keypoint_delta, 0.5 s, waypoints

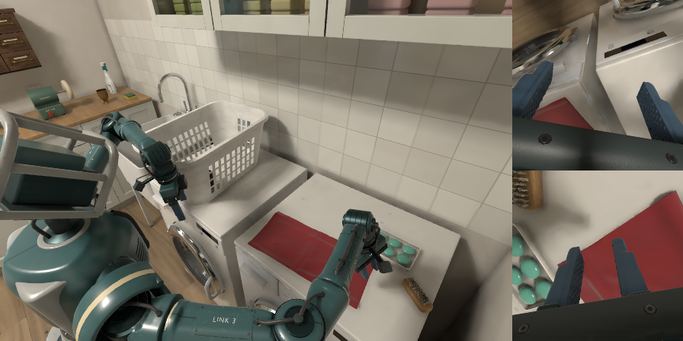R 277 685 429, 29 96 -1, -84 25 -49, 31. L -286 570 613, 10 100 2, -18 0 98, 86. Camera 1614, -4 58 81, 100 7 0

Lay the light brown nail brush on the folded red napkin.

R507514488548473528539491455 L500500500
